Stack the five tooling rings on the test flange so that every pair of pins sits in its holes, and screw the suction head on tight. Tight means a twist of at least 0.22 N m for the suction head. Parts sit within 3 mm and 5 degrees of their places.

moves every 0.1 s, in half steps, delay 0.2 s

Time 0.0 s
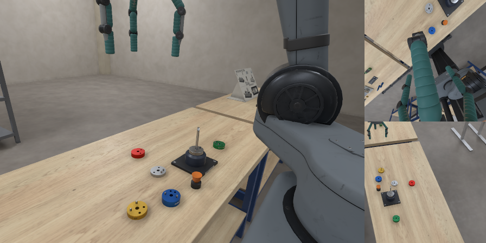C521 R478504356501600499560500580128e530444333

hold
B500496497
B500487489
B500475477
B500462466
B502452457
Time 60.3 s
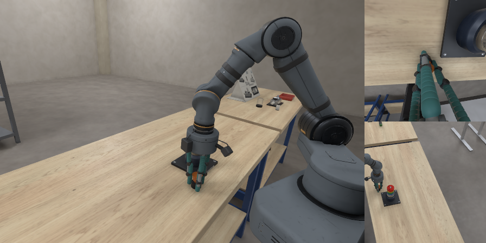C521 R520607390500600500489500599034e560490385

R500402510500470498500
R500388522500444498500
R502386532502422498500
R502388544502410498500
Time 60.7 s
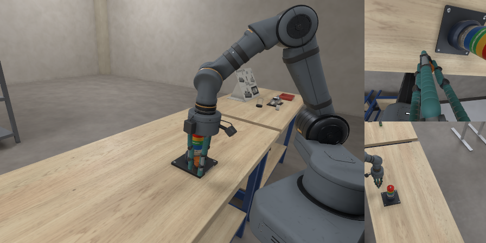C521 R520587392499600500465500594034e570482385

R502396557502406498500
R502418579502404498500
R503446599504404497500
R504480603504412497500
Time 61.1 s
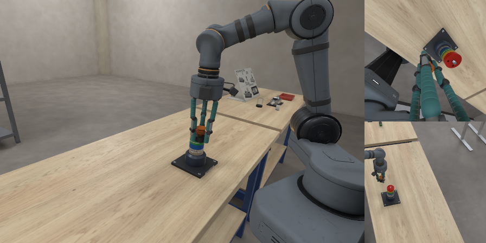C521 R520565404499600499413500550034e575478388

R502506591502424498500
R500520561502446500500
R500522533502468502500
R502518512504484501500
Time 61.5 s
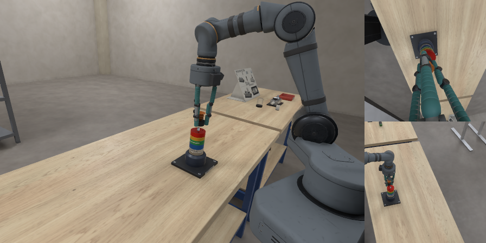C521 R520564423500600499400500497034e571481395

R501514504
R500514500500500500500
R500514500
hold
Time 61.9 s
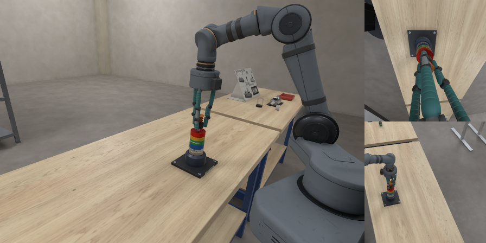C521 R520568424500600500401500490034e571482396

hold
hold
hold
R500500498
R500502498
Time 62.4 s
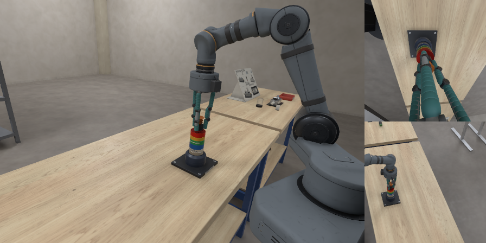C521 R520569424500600500401500490034e571482396

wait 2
R500502498500516500500
R500502498500536500500
R500502498500564500500
R500502498500588500500
R500502498500600500500
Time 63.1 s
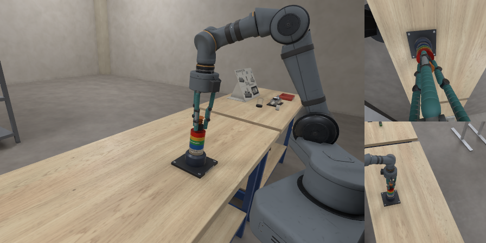C521 R520569424500600500400500509034e571482396

R500502498500604500500e502504502
R500502500500604502500
R500502500498602502500
R500502500498602502500
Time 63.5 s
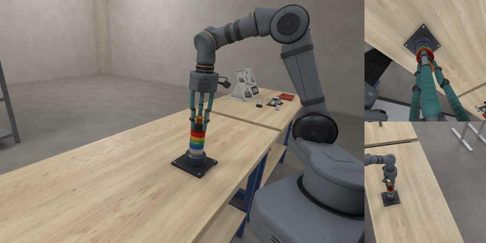C521 R520569424500600500433500574034e571482396

R500502498498604502500
R500502498498604502500
R500502498498604502500
R500502500498604502500
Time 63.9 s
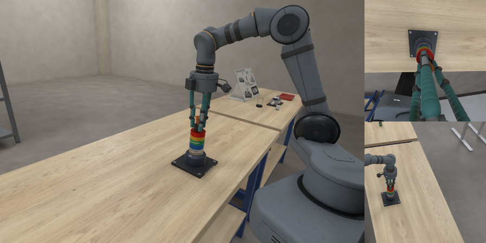C521 R520569424501600500504500600034e570482396

R500502500500602502500
R500502500501602504500
R500502500501604504500e508504501
R500502500500604502500
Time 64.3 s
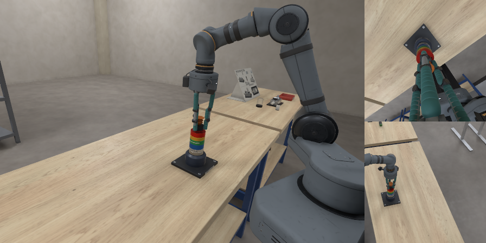C521 R520569424501600500573499568034e570481396

R500502500500602502500
R500502500500602502500
R500502500500604502500
R500502500500604502500
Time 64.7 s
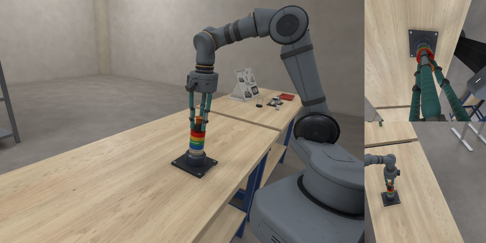C521 R520569424501600500600499497034e570482396

R500502498501602504500
R500502498501602504500
R500502500500604502500
R500502500500604502500
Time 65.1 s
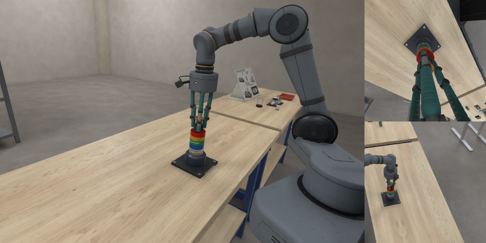C521 R520569424500600500569500428034e570481396

R500502500500602502500e504504501
R500502498500602502500
R500502498500596502500
R500502498500560502500
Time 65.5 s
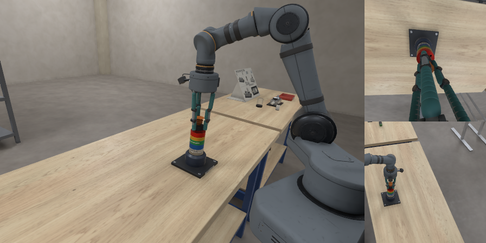C521 R520569424501600500499500400034e570482396

R500502498500522502500
hold
hold
R500500500500500500500
